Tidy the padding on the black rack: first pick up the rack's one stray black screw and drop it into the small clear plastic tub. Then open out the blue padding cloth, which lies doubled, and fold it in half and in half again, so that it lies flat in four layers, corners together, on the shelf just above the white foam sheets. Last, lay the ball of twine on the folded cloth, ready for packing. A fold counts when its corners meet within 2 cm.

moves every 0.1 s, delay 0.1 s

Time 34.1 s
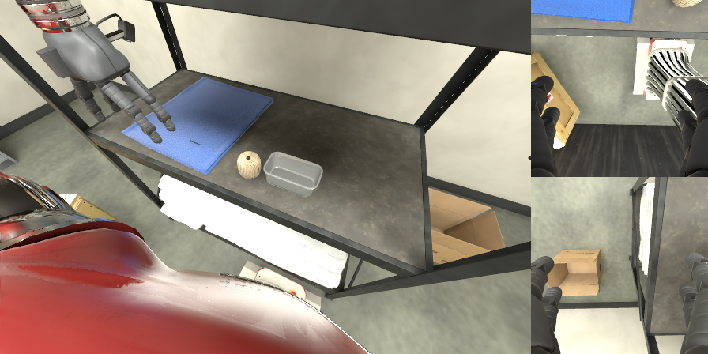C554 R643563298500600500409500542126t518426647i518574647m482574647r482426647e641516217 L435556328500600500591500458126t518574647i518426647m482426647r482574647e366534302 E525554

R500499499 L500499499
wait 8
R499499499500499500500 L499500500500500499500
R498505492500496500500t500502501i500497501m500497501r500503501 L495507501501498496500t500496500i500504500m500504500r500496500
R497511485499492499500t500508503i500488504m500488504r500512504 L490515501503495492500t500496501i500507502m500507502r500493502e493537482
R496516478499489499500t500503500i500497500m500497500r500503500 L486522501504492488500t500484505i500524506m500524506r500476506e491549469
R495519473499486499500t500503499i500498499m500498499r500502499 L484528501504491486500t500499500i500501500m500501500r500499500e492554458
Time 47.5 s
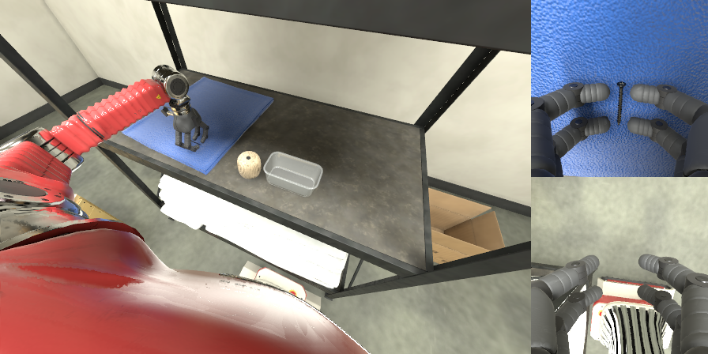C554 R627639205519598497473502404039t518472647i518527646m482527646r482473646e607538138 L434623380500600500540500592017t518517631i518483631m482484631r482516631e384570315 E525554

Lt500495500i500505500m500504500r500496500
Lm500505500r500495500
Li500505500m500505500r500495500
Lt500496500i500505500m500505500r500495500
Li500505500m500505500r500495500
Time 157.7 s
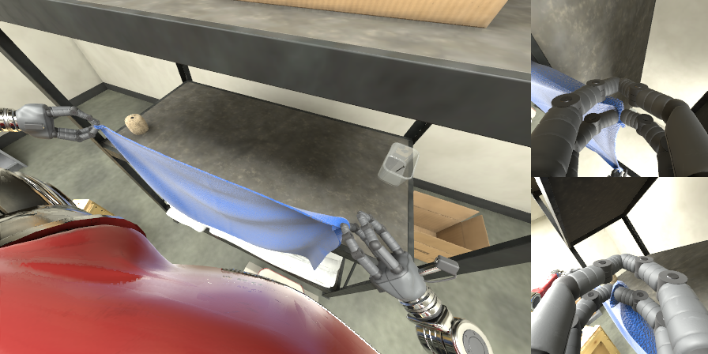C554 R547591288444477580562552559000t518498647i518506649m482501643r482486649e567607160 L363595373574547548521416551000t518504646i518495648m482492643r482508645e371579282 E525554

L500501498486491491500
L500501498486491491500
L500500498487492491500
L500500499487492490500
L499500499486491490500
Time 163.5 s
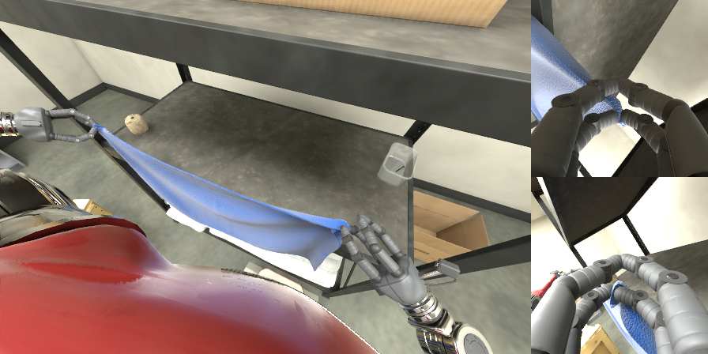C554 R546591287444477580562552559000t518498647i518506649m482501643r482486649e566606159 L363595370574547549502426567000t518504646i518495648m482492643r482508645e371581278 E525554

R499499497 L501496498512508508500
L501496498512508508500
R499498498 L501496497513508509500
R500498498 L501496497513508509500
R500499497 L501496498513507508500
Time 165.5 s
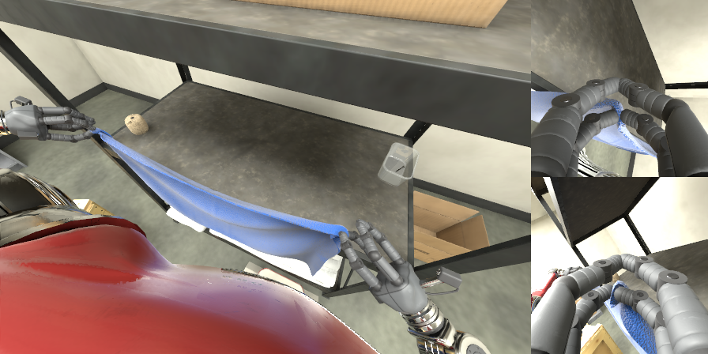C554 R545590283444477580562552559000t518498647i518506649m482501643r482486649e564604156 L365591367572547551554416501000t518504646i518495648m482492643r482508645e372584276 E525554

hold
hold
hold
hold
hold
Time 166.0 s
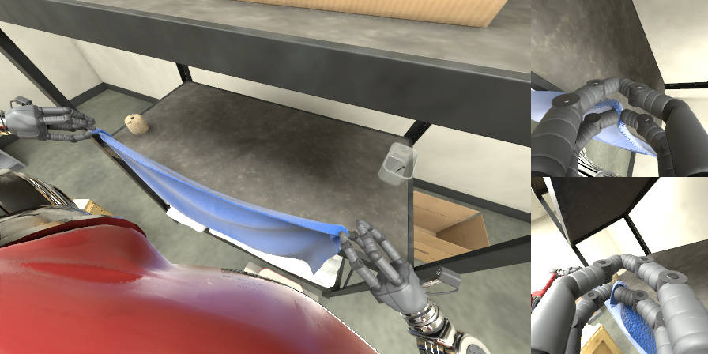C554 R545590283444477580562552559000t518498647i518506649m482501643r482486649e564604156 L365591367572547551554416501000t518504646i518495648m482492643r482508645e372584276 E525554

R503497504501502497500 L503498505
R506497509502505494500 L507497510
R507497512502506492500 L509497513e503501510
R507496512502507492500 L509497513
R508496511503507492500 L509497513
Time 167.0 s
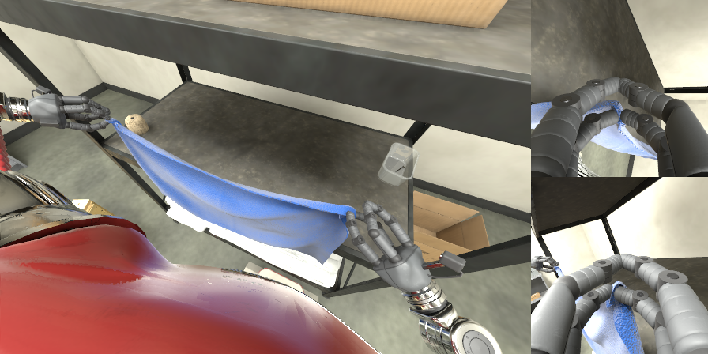C554 R552589295456483588583529547000t518498647i518506649m482501643r482486649e566609162 L373589379572547551554416501000t518504646i518495648m482492643r482508645e374583284 E525554

R507497512502507493500 L509497514
R508496513501507493500 L509497515
R509496514501508493500 L510497516501500500500
R509497515500509493500 L511497516
R509497516499509494500 L510497517501499501500
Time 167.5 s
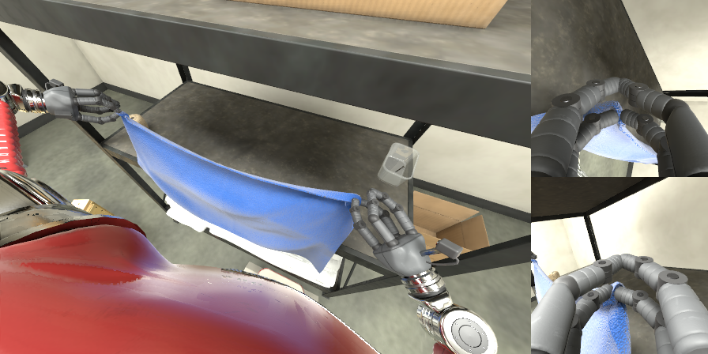C554 R556588302467486593592517535000t518498647i518506649m482501643r482486649e568611167 L378588388572547551554416500000t518504646i518495648m482492643r482508645e375581289 E525554

R510496517499509495500 L510497518502499501500
R510497518499510496500 L511497518
R510497518498510497500 L511497519502499500500
R510497518497510497500 L510497519
R510497518497510496500 L511497518502499501500
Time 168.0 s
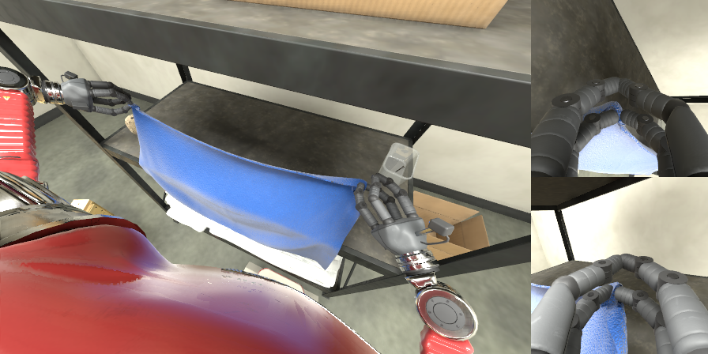C554 R562587312482491598598511519000t518498647i518506649m482502643r482486649e555618178 L384587398571546553555416499000t518504646i518495648m482492643r482508645e376580295 E525554

R510498518497510496500 L511497518502499501500
R510497518497510497500 L511498518502498501500e506501512
R509497517498509497500 L509498517
R507497514498508497500 L508498514501499500500
R505498508 L505497508
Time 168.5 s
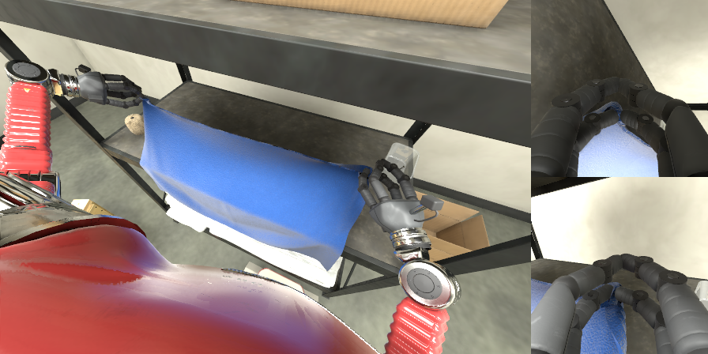C554 R567586321499496600600505502000t518498647i518506649m482502643r482486649e538620193 L390587407570546556556417498000t518504646i518495648m482492643r482508645e379579300 E525554

hold
R500499499500501500500
hold
hold
hold
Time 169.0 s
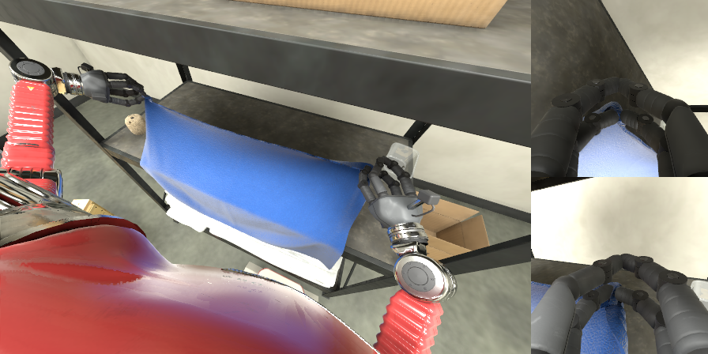C554 R568586322500496600600505500000t518498647i518506649m482502643r482486649e536620194 L390587408569545556556417498000t518504646i518495648m482492643r482508645e379579301 E525554

hold
hold
hold
hold
hold
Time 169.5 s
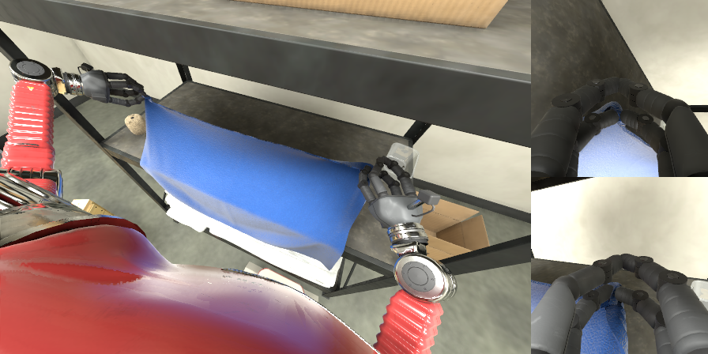C554 R568586322500496600600505500000t518498647i518506649m482502643r482486649e536620194 L390587408569545556556417498000t518504646i518495648m482492643r482508645e379579301 E525554

hold
hold
hold
hold
hold
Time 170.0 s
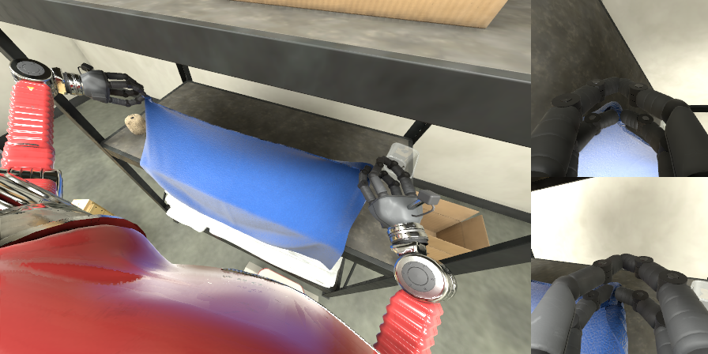C554 R568586322500496600600505500000t518498647i518506649m482502643r482486649e536620194 L390587408569545556556417498000t518504646i518495648m482492643r482508645e379579301 E525554

hold
hold
hold
hold
hold
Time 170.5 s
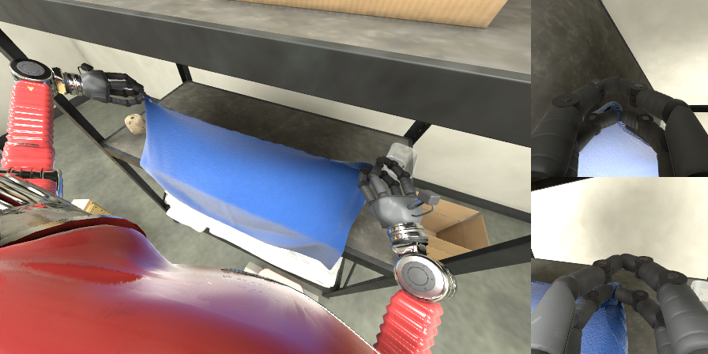C554 R568586322500496600600505500000t518498647i518506649m482502643r482486649e536620194 L390587408569545556556417498000t518504646i518495648m482492643r482508645e379579301 E525554

hold
Re505501499
Re513502496
Re517502494
R501498501 L500498501501500500500
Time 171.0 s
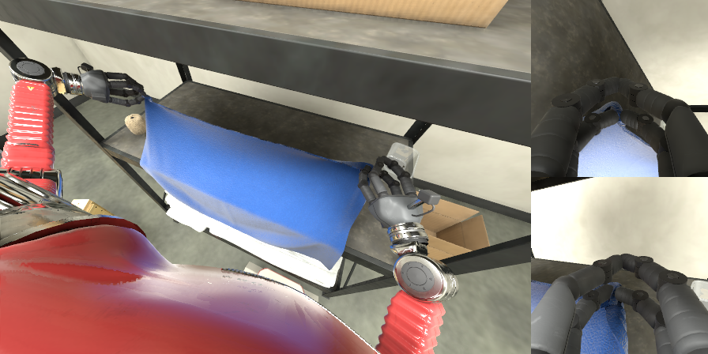C554 R568586322500496600600505500000t518498647i518506649m482502643r482486649e540621193 L390587408569545556556417498000t518504646i518495648m482492643r482508645e379579301 E525554

R502498504e509502503 L498497505502499501500
R504497508e506503509 L497497510502498502500
R506497512498502498500 L500496514503497503500
R507496515496504497500 L504496516505497503500
R507495518495504497500 L506496517505497503500
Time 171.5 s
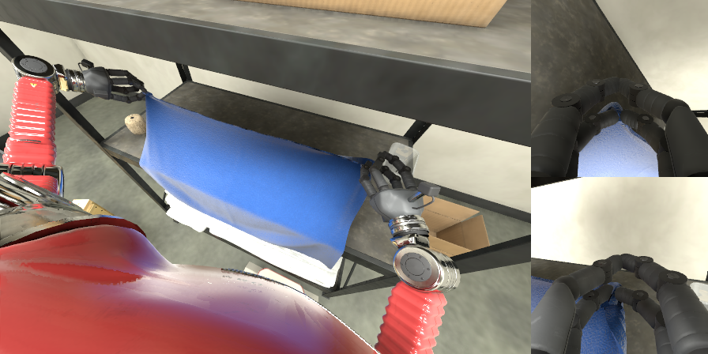C554 R570585327503499600600503497000t518498647i518506649m482502643r482486649e540622200 L390585413566545560559419496000t518504646i518495648m482492643r482508645e380578303 E525554

R508496519495504497500e496501529 L508496518505496503500
R509496519494505497500e504502527 L509495517505496503500
R508496518494505496500e507501526 L509496517505496503500
R507496518494505496500e508501525 L507496517505497503500
R508496518494505496500e510500525 L508496517505497503500
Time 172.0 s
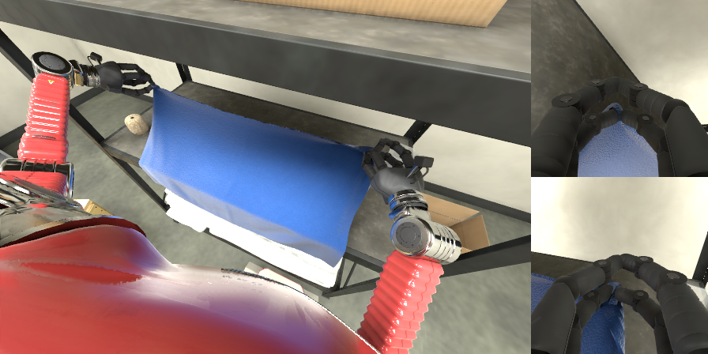C554 R574584337511509599599496490000t518498647i518506649m482502643r482486649e542623215 L395584423559543568564423493000t518504646i518495648m482493643r482508645e383579307 E525554

R508496517495505497500e512500523 L508496515505496503500
R507496514496504497500e512499518 L506496512505497503500
Re507499510 L503497506
R501498501499501499500 L500498502501499500500
hold
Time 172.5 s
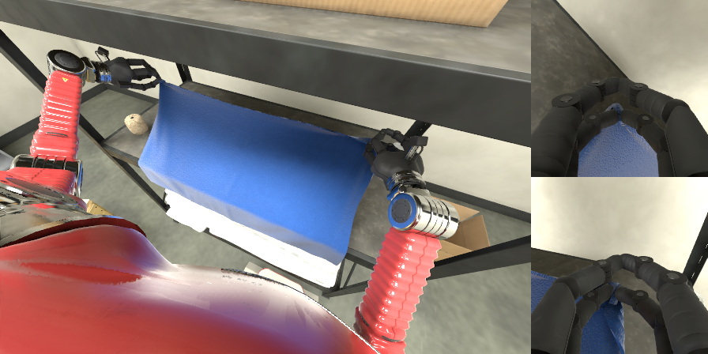C554 R577583343516514598598492485000t518498647i518506649m482502643r482486649e546622222 L397583428555541573566426491000t518504646i518495648m482493643r482508645e385579309 E525554

hold
hold
hold
hold
hold
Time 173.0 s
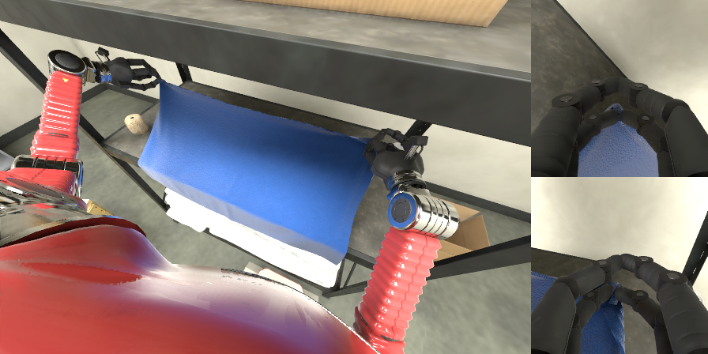C554 R577583343516514598598492485000t518498647i518506649m482502643r482486649e546622223 L397583429555540573566426491000t518504646i518495648m482493643r482508645e385579309 E525554

hold
hold
hold
hold
hold
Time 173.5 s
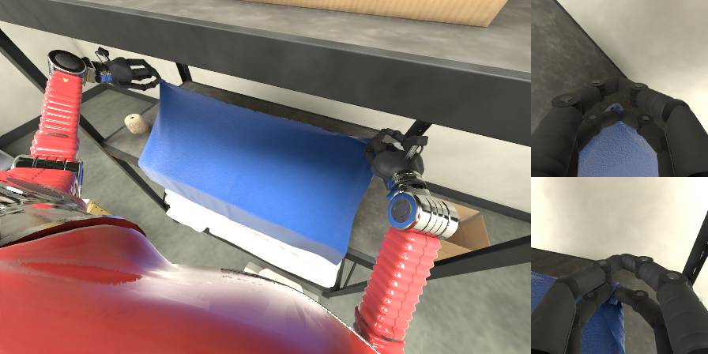C554 R577583343516514598598492485000t518498647i518506649m482502643r482486649e546622223 L397583429555540573566426491000t518504646i518495648m482493643r482508645e385579309 E525554

hold
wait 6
R504504509498501499500 L504505508500497500500
R509510519496502498500 L509511517500494500500
R511513524495503497500e510497518 L512515521499493500500
R511513524495503497500e520497517 L512515522500493499500
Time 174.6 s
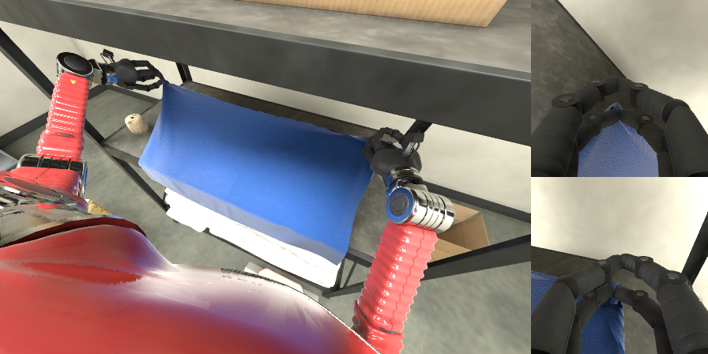C554 R579586348518518597598490483000t518498647i518506649m482502643r482486649e548621228 L400587433551541576567426495000t518504646i518495648m482493643r482508645e388581311 E525554

R511513523495503497500e518497517 L511514521500492499500
R512513523495503497500 L511514521500492500500
R511514524494503497500 L511515521500492500500
R511514523494503497500 L511516521500492500500
R511515522494503497500e509494519 L511517520500492500500
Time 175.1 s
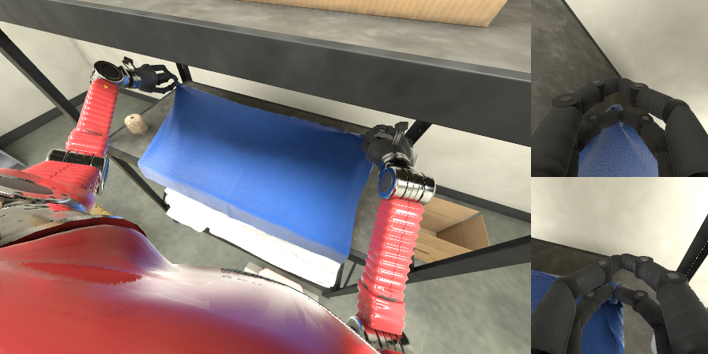C555 R585594361524526593596483480000t518498647i518506649m482502643r482486649e553619238 L406596445541541582566425505000t518504646i518495648m482493643r482508645e396583317 E525554

R510517522493502496500e518494516 L511516518500492501500
R509519520493503495500e515493515 L511518516501491502500
R508520519493503495500 L509518516501491502500
R508521518492503495500 L508519514501492503500e521507508
R508522517491503495500 L509520513501492503500
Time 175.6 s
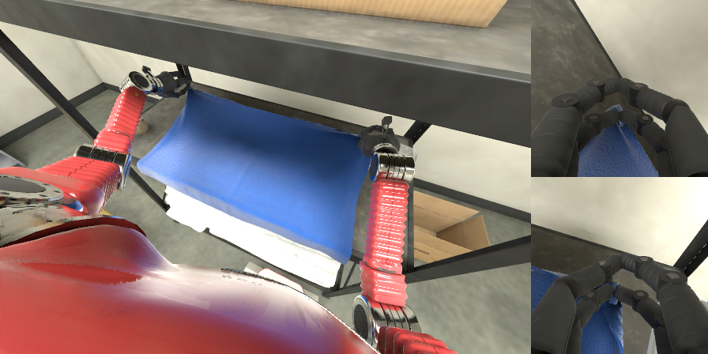C554 R590605373531535588594474478000t518498647i518506649m482502643r482486649e559615247 L411606455527541587566426514000t518504646i518495648m482493643r482508644e406586323 E525554

R507523516492503495500 L509520513501491503500
R507523516492503495500 L508520513502491504500
R507523516492504495500 L508519513502492504500
R507522517492504495500 L508520513501492503500
R506522517491503495500 L508520513501491503500
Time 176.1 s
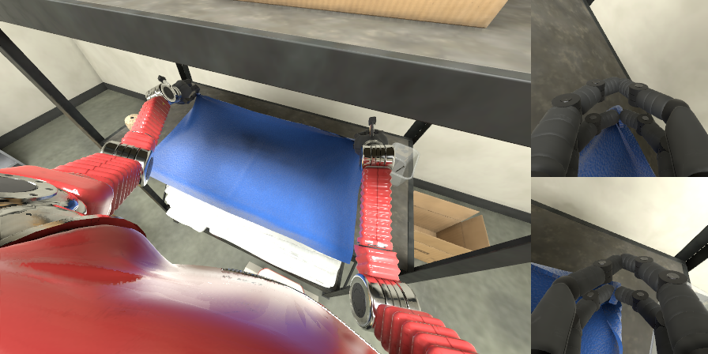C554 R594618382539545580590463477000t518498647i518506649m482502643r482487649e558610257 L416617462512540591567430522000t518504646i518495648m482493643r482508644e418587328 E525554

R507522517491503495500 L508520512501491504500
R506520515493503496500 L508518512501492504500
R505517512494502496500 L506514510501493503500
R504510506496501497500 L504508505
hold
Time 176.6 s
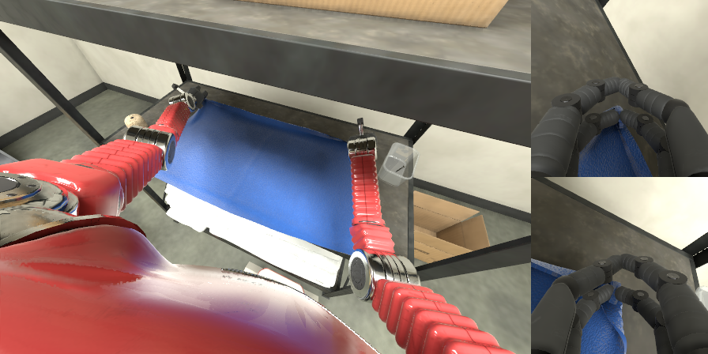C555 R597629390546552572586453479000t518498647i518506649m482502644r482487649e558603267 L420627468497539592568433530000t518504646i518495648m482493643r482508644e430580336 E525554

hold
hold
hold
hold
hold
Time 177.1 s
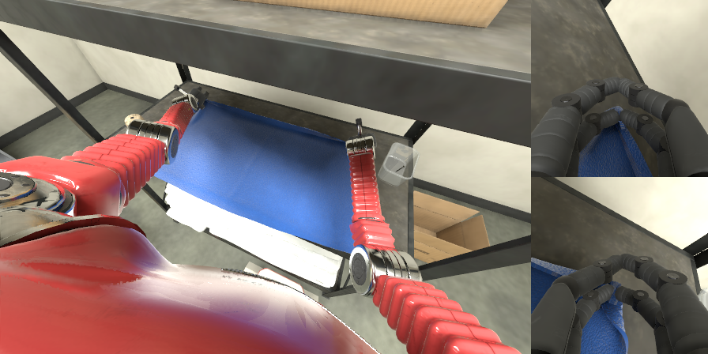C554 R598629390546552572586453479000t518498647i518506649m482502644r482487649e558603267 L420628469497539592568433531000t518504646i518495648m482493643r482508644e430579336 E525554

hold
hold
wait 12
R499488495501500501500 L498488498500502500500
R498476492503500503500e501507492 L496478496500504501500
R497469490505500503500e501508490 L495471494501505501500
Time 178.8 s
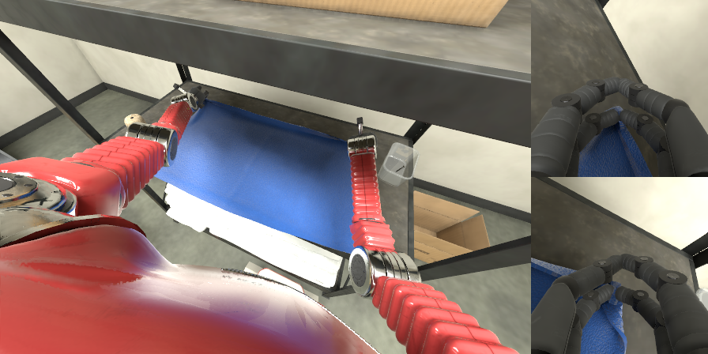C555 R597625389545552573587455478000t518498647i518506649m482502644r482487649e558604265 L419624468499539592569433529000t518504646i518495648m482493643r482508644e428583334 E525554

R497468489505500503500 L496470494501505501500
R497468489505499504500 L496469495501505501500
R497467489505499504500e506505492 L496470495501506500500
R497467488505500503500e513505492 L496470493501506500500
R496468488504500502500e509504494 L496469492500505500500
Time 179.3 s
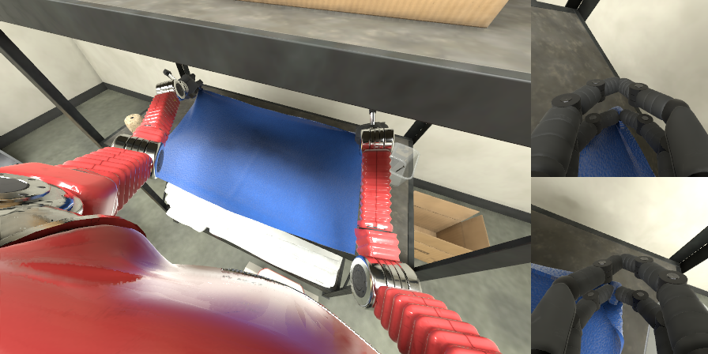C554 R595608384541547578590464475000t518498647i518506649m482502643r482487649e560607261 L418609466507538592572434521000t518504646i518495648m482493643r482508644e419585329 E525554

R496469488503500501500 L495469492500505500500
R495468487503500501500 L494468492500505500500e486497495
R494468486503500501500 L494468491500504499500
R495468486503500501500 L494468491501504499500
R495468486503500501500 L494469491501504499500
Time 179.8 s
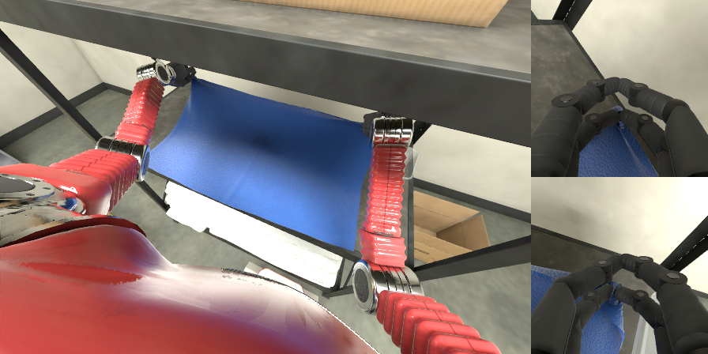C554 R592592378540544581591467473000t518498647i518506649m482502643r482487649e559608261 L415593462514538592572433516000t518504646i518495648m482493643r482508644e411584327 E525554

R494468486 L494468491500504499500
R495473488502500500500 L495471491500503499500
R496477490e502499502 L496476492500503499500
R498486493501500500500 L497487495
R499493497 L498494498
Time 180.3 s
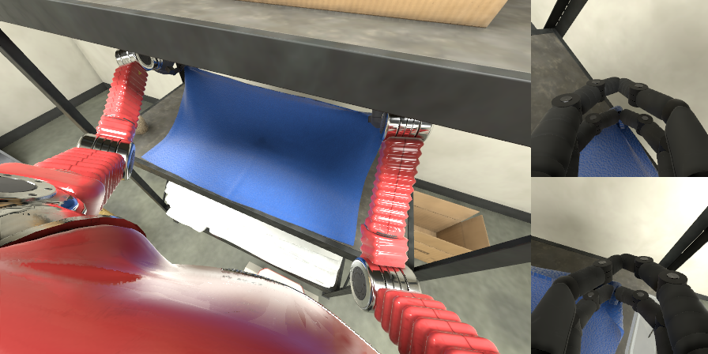C554 R590580373539542582591469472000t518498647i518506649m482502643r482487649e559607262 L413581458520537591572432513000t518504646i518495648m482493643r482508644e405581326 E525554

hold
R500498499500500500500
hold
hold
R500499498
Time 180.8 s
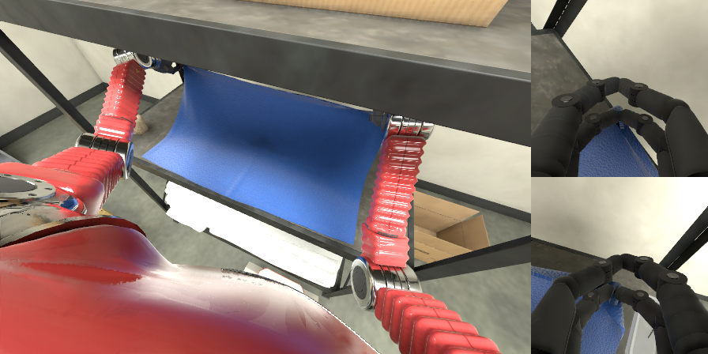C555 R590580373539542582591469473000t518498647i518506649m482502643r482487649e559607262 L413581458520537591572431513000t518504646i518495648m482493643r482508644e405581326 E525554

L500498499
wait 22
R502498500 L500498501
R503498502 L500498503
R504499502 L500498504
R503499502 L499498504
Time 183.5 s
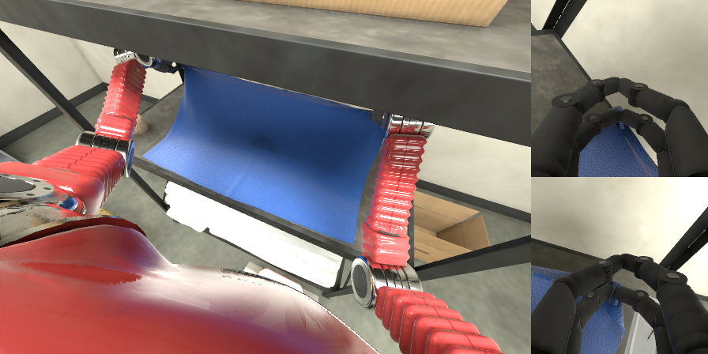C555 R591580374539542582591469473000t518498647i518506649m482502644r482486649e559606262 L413581460520537591572432513000t518504646i518495648m482493643r482508644e406580327 E525554

L499498502
R501498499
hold
hold
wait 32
R495498487500500501500 L493498487500503501500
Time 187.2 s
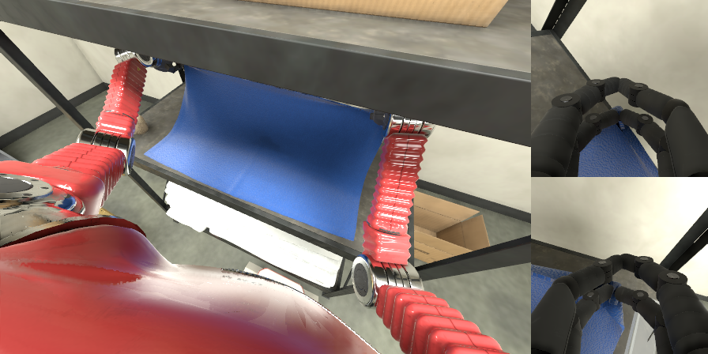C555 R591580375539542582591469473000t518498647i518506649m482502643r482486649e560606263 L413581460520537591572431513000t518504646i518495648m482493643r482508644e406579328 E525554

R490498476500501503500 L487497474499507503500e478506481
R486497469499501503500e503510484 L482496465499509504500e473506476
R486497467499501504500e508510483 L482496463498510504500
R488500468499501504500e500511483 L484498464498510504500
R486502467499500504500e493512481 L484501464497510505500
